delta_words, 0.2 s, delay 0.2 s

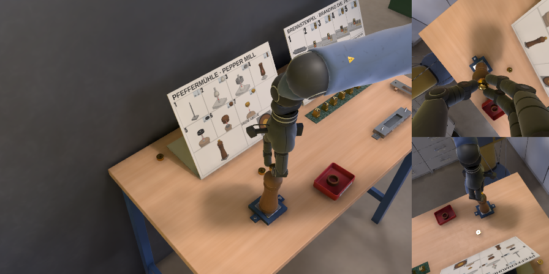R 172 827 662, 0 100 -1, -4 1 100, 11, tips 0 -15 173, 15 20 177, -15 17 176. Base. Camera 1034, -1 73 68, 100 1 0

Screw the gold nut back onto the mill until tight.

R right 1 down 10 near 2 close 11t500520490i500480492m500486494 B500500500
